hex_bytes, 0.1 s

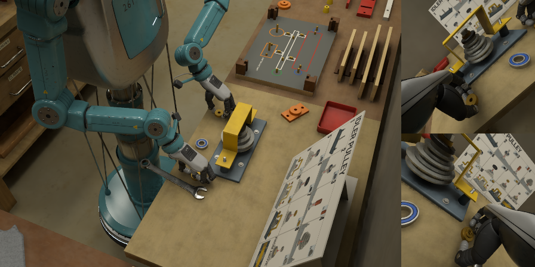R -55 1043 757, 0 100 0, 85 0 -53, 24, tips 16 19 106, 17 74 107, 6 43 74. L 18 1024 1011, 0 100 0, -91 0 40, 21, tips 15 -29 124, 24 -67 125, 6 -65 124. Base. Camera 1899, -3 74 67, 100 4 0

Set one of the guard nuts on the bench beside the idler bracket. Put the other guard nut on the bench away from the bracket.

800800800800800800C2980781A8007FB7E6806800800800800800800800800800EF1800800800800800800800800800800800800
